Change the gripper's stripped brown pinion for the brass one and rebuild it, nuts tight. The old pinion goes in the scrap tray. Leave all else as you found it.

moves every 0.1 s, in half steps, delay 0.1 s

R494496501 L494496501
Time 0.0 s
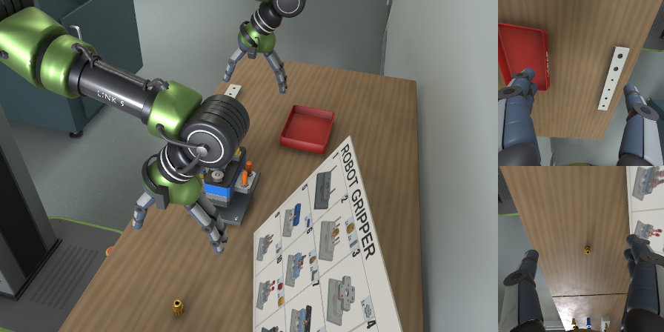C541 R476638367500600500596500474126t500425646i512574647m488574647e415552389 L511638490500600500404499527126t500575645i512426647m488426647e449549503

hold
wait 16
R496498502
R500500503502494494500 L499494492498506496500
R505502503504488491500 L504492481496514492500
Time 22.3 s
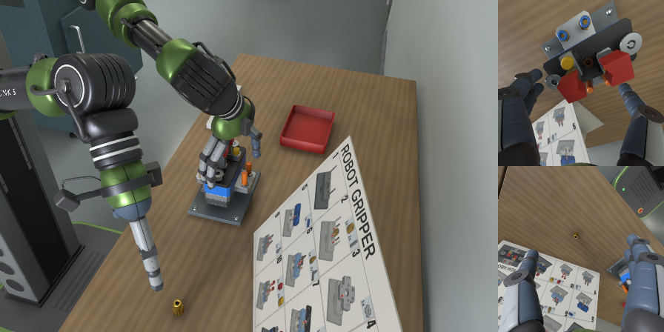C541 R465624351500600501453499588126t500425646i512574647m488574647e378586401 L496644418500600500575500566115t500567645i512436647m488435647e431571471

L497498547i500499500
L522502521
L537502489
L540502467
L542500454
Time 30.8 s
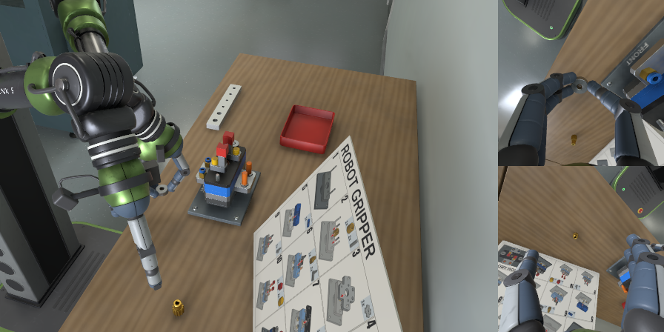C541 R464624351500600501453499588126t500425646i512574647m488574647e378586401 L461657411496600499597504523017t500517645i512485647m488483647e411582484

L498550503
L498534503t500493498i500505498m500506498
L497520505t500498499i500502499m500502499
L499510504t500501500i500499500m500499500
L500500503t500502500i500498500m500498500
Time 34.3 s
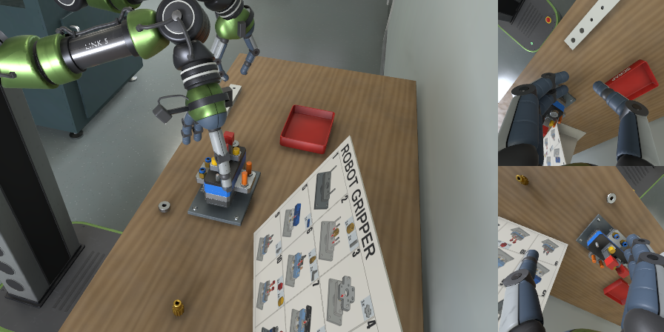C541 R488624401500600500453500588126t500425646i512574647m488574647e393583408 L498625484499600499591501542036t500527646i512474647m488474647e405587509

R554496611 L551490597501492498500
R552498607 L542492579501492498500
R549498601 L530492558
R538498581 L514494532
R525498559
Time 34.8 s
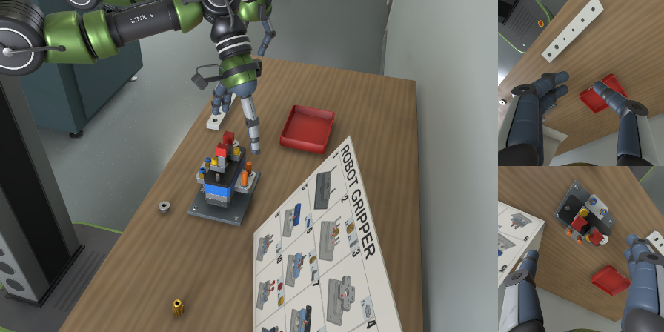C541 R501624425500600500453500588126t500425646i512574647m488574647e408577417 L509624502499600499588501547036t500527646i512474647m488474647e410586509

R511498532
hold
R499500502 L497498498501500498500
hold
hold
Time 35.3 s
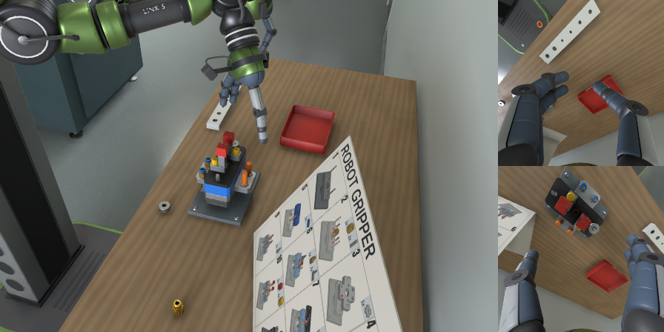C541 R504624431500600500453500588126t500425646i512574647m488574647e413574421 L509624503500600500588500547036t500527646i512474647m488474647e411586510

hold
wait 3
R495500497 L496498495
R496500495
hold
hold
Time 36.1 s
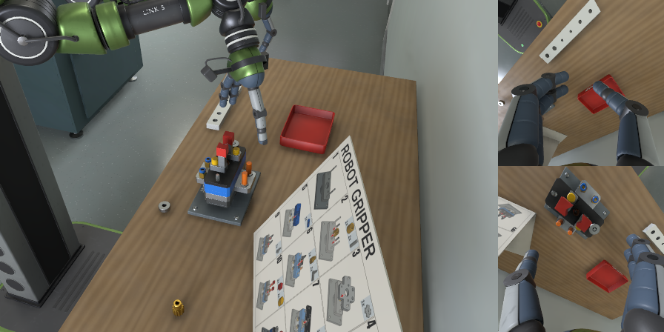C541 R503624431500600500453500588126t500425646i512574647m488574647e412574421 L509624503500600500588500547036t500527646i512474647m488474647e411586510

hold
R502514497500498500500t500505500i500495500m500495500
R506530495
R507554493
R503568495t500504500i500496500m500496500
R498574496t500509503i500494502m500494502
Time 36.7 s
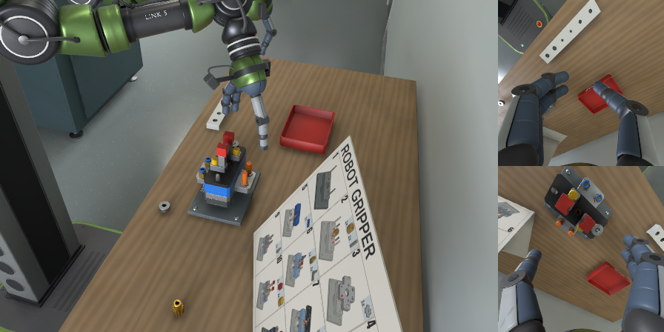C541 R505629430500600500452500588122t500430646i512569647m488569647e413573420 L509624503500600500588500547036t500527646i512474647m488474647e411586510

R495568497t500502500i500498500m500498500
R495554497t500509502i500494502m500494502
R498540499t500498498i500501499m500501499
R518522498t500506501i500495501m500495501
R535508495t500495498i500503498m500503498
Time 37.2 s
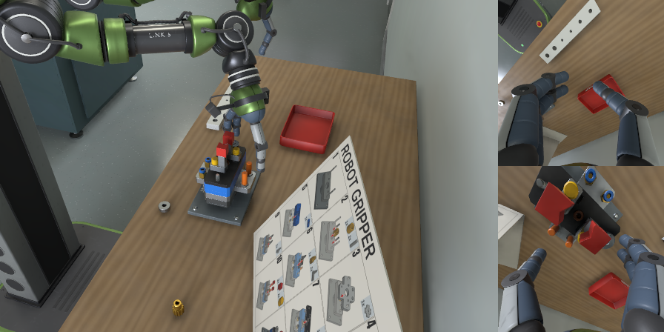C541 R505644429500600500452500588108t500438647i512563648m488563648e414573421 L509624503500600500588500547036t500527646i512474647m488474647e411586510

R533500484 L498498499
R512498472
R483498466
R459496464
R442496461500498500500i500492502
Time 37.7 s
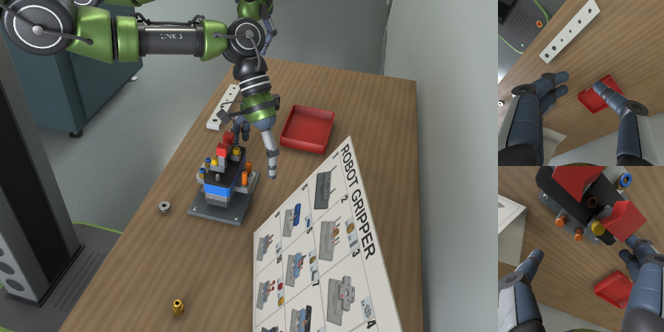C541 R510645426500600500452500588119t500433645i512573644m488566646e419570420 L509624503500600500588500547036t500527646i512474647m488474647e411586510

R436498462i500487504
R442502481i500486504m500497501
R455504508i500493502m500489504
R501502540i500500501m500488504
R546498557i500503500m500496501
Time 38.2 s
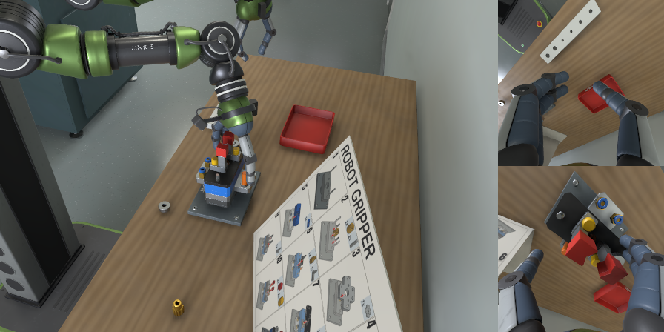C541 R498645422500600501452500588116t500433645i512563647m488568646e406577416 L509623502500600500588500547036t500527646i512474647m488474647e411586509

R568496546m500499500
R563498522m500502499
R537498489
R511496471
R479496461
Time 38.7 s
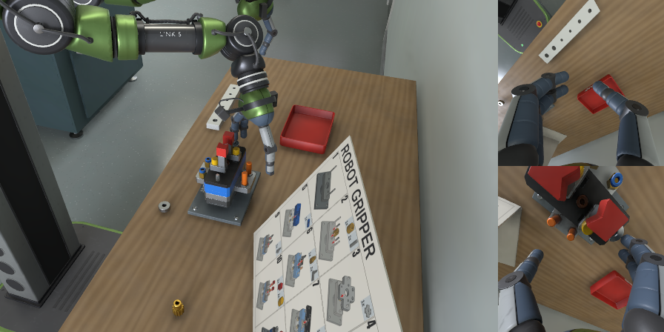C541 R510645429500600500452500588115t500433645i512566647m488565646e420569421 L509624503500600500588500547036t500527646i512474647m488474647e411586510

R457498464
R442498464i500493501
R441496466i500488503
R446498484i500488503m500497501
R461498507i500496501m500490503
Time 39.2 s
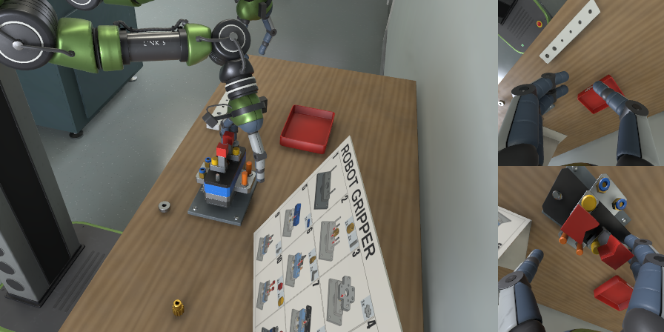C541 R501645423501600500452500588120t500433645i512566646m488574644e408577417 L509624503500600500588500547036t500527646i512474647m488474647e411586510

R505500535i500501500m500490503
R549498549m500497501
R569496541
R564498521m500501500
R537498492m500501500
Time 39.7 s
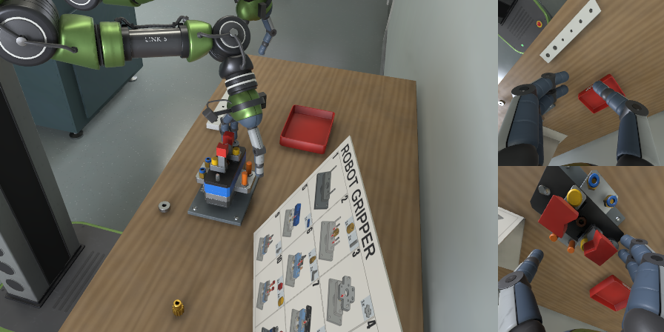C541 R505645429500600500452500588115t500433645i512565647m488565647e415572420 L509623502500600500588500547036t500527646i512474647m488474647e411586509

R511496471
R477498459
R454498461
R436500459i500494502
R434498461i500487504
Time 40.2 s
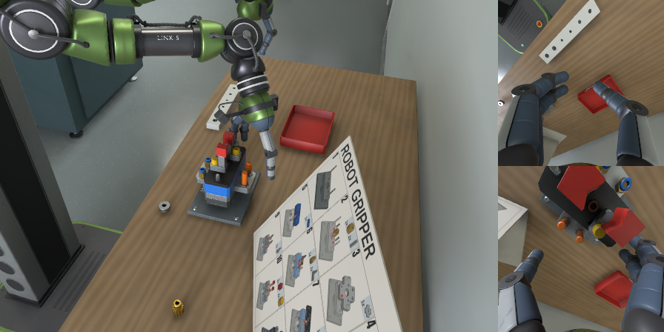C541 R508645425501600501453500588121t500433645i512577643m488566647e416572419 L509624503500600500588500547036t500527646i512474647m488474647e410586510

R442502481i500486504
R459504510i500494501m500489503
R498504552i500499500m500489503
R531502578i500503500m500496501
R536500567m500499500
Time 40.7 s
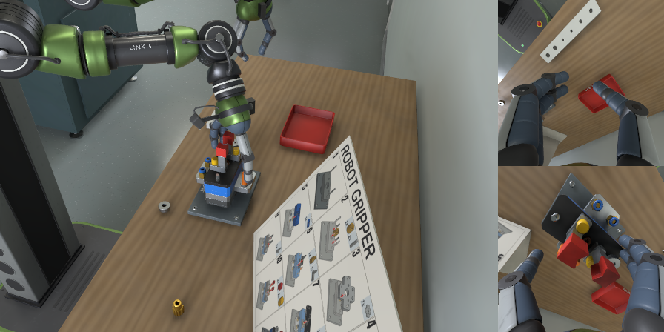C541 R499645426501600501452500588114t500433645i512563647m488565647e410575419 L509623502500600500588500547036t500527646i512474647m488474647e411586509

Ri500502500m500501500
hold
hold
Rm500501500
hold
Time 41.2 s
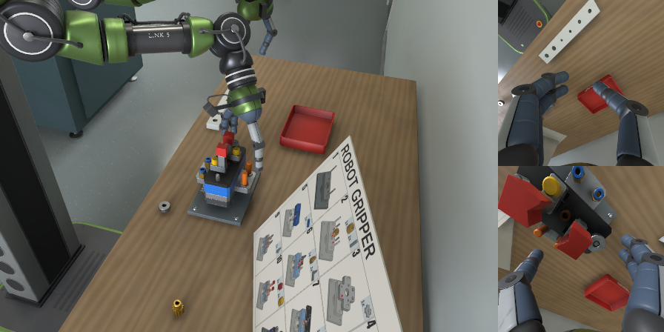C541 R503645433500600500452500588115t500433645i512566647m488565647e413573422 L509624503500600500588500547036t500527646i512474647m488474647e411586510

hold
R502498501
R502500501
hold
hold
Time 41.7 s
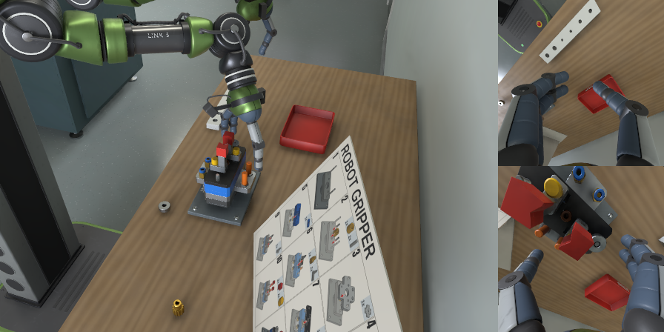C541 R503645433500600500452500588116t500433645i512566647m488566647e414573422 L509624503500600500588500547036t500527646i512474647m488474647e411586509

hold
R523498485
R546498469
R543496460
R518498461
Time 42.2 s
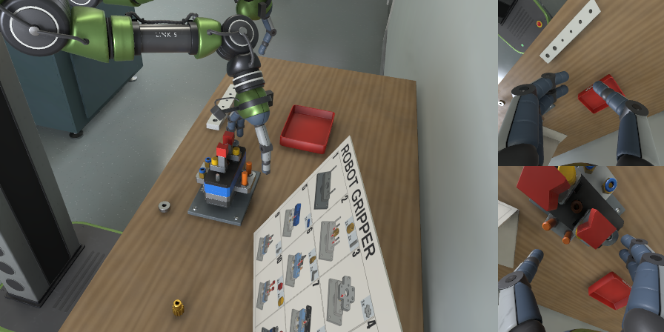C541 R509645430500600500452500588116t500433645i512566647m488566647e418570422 L509623503500600500588500547036t500527646i512474647m488474647e411586509

R484498464
R459498464
R440496460i500492502
R434494461i500487504
R442498478i500486503
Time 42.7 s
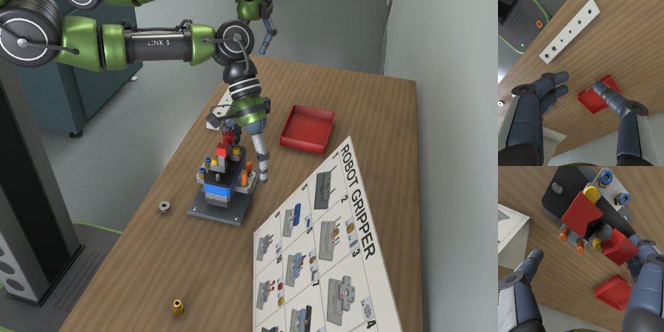C541 R503645423501600500453500588122t500433645i512568646m488575644e410575417 L509624503500600500588500547036t500527646i512474647m488474647e410586510

R460498504i500494501m500489503
R506500536i500501500m500489503
R550498555m500496501
R569498544m500499500
R561498521m500501500
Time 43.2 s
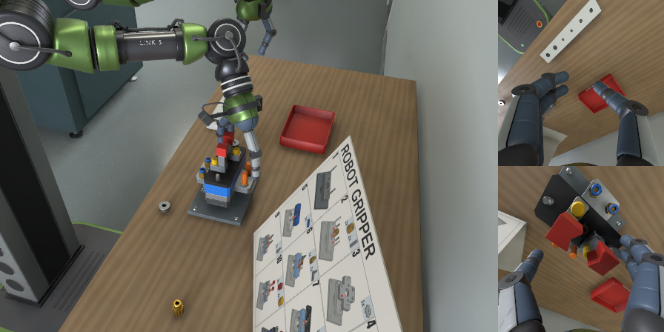C541 R503645427500600500452500588115t500433645i512565647m488565647e411575419 L509623502500600500588500547036t500527646i512474647m488474647e411586509

R536498491
R510498473
R479498463
R457498464
R440498460i500493502
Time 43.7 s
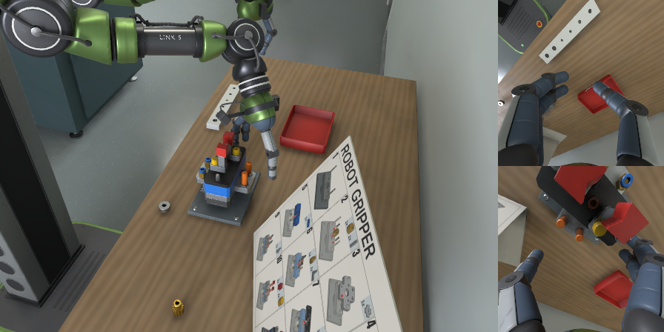C541 R509645426501600501452500588120t500433645i512575644m488566647e419570420 L509624503500600500588500547036t500527646i512474647m488474647e410586510

R439498462i500486504
R445500481i500486503
R459498506i500494501m500488503
R503500537i500501500m500488503
R547500551m500495501
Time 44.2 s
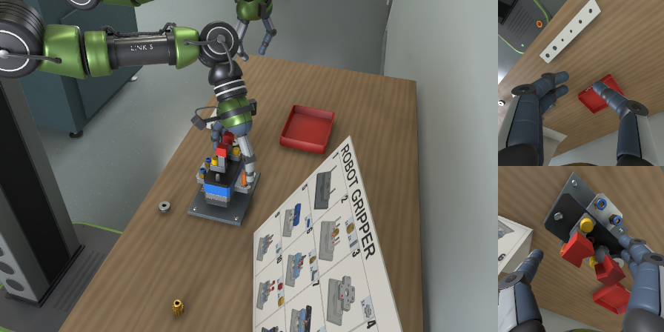C541 R499645424501600500452500588114t500433645i512563647m488565646e407577417 L509623502500600500588500547036t500527646i512474647m488474647e411586509

R570498542m500500501
R564498521m500501500
R537498492
R511496471
R479496463
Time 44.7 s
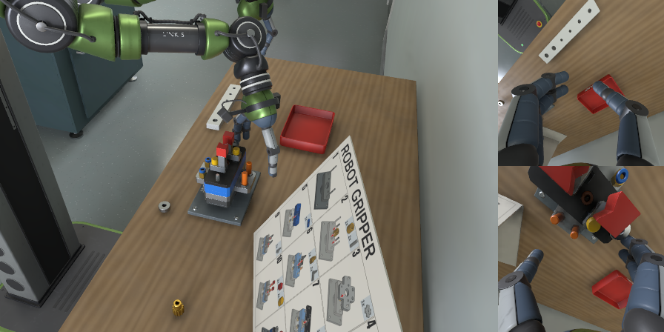C541 R511645428500600500452500588115t500433645i512565647m488565647e420568421 L509624503500600500588500547036t500527646i512474647m488474647e411586509

R455494463
R437496461i500493502
R436496462i500487504
R444498482i500485504
R459498506i500493501m500489503
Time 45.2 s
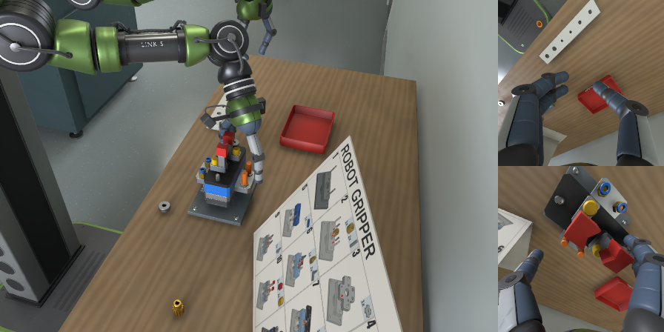C541 R502645422501600500453500588121t500433645i512567646m488576643e411575417 L509624503500600500588500547036t500527646i512474647m488474647e410586510

R502498536i500499500m500488503
R545500551i500503499m500495501
R566498542m500500501
R562498519i500502500m500501500
R539498490
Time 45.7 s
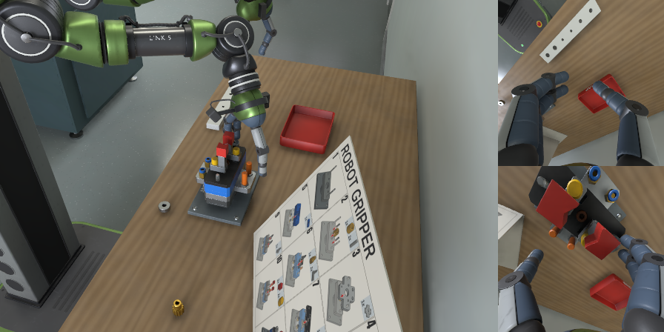C541 R508645429500600500452500588115t500433645i512565646m488565647e418570421 L509624503500600500588500547036t500527646i512474647m488474647e411586509

R512496472
R479496463
R455496463
R439496462i500493502
R438496463i500486504
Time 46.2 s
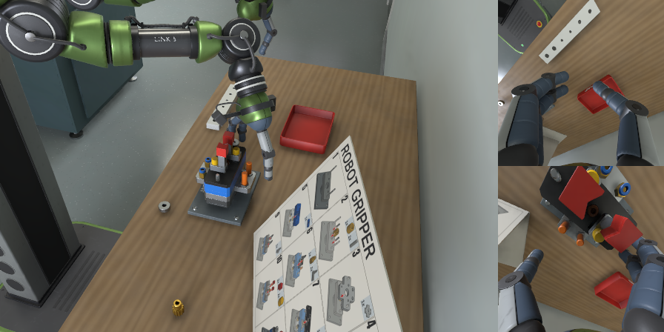C541 R507645425500600500453500588121t500433645i512577643m488565647e417572419 L509624503500600500588500547036t500527646i512474647m488474647e410586510

R444500482i500486504
R457500509i500494501m500489503
R496500551i500501500m500489504
R529500577m500496501
R534500566m500500501
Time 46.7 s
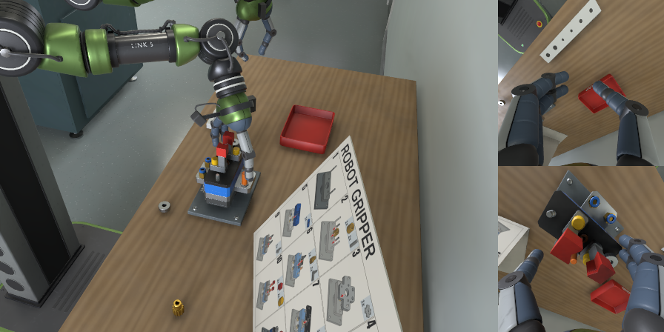C541 R500645428501600500452500588114t500433645i512564647m488564647e410575419 L509623502500600500588500547036t500527646i512474647m488474647e411586509

Rm500501500
R501498508
hold
hold
hold
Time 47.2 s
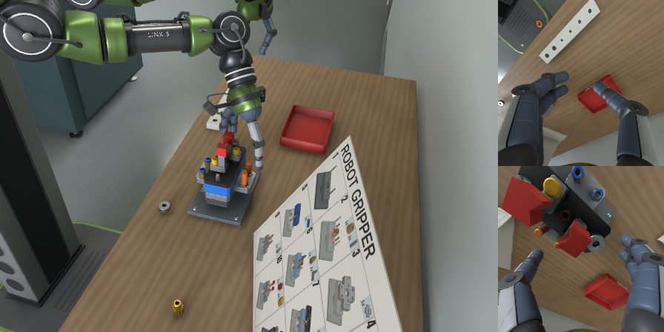C541 R503645433500600500452500588115t500433645i512565647m488565647e413573422 L509624503500600500588500547036t500527646i512474647m488474647e411586510

hold
R528500485
R550500471
R547498462
R519498459
